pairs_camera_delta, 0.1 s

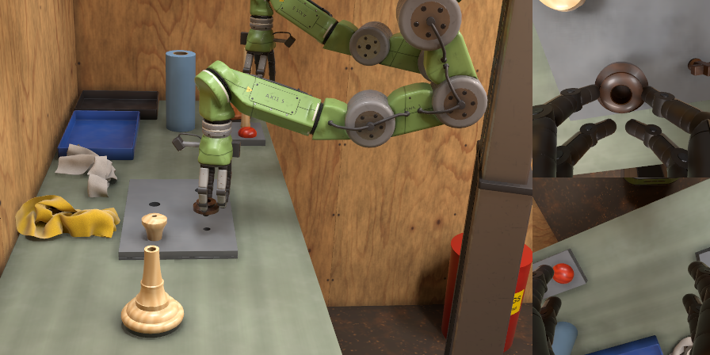R -19 -244 1960, -4 92 38, -24 36 -90, 126, tips 18 -74 147, 18 74 147, -18 74 147, -18 -74 147. L -108 48 1572, -5 92 38, 9 -38 92, 38, tips 18 26 147, 18 -28 147, -18 -12 143, -18 12 143. Base. Camera 735, 4 -92 -38

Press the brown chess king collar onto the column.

R: position x=+0 y=+0 z=+0 rotation rx=+0.0 ry=+0.0 rz=+0.1 | L: position x=-1 y=-19 z=-24 rotation rx=-0.1 ry=-2.1 rz=-1.5 grip=-15 thumb thumb_x=+0 thumb_y=-11 thumb_z=-3 index index_x=+1 index_y=+18 index_z=-5 middle middle_x=+0 middle_y=+0 middle_z=+0 ring ring_x=+0 ring_y=+0 ring_z=+0 | base forward=+0 left=+0 turn_left=+0.0
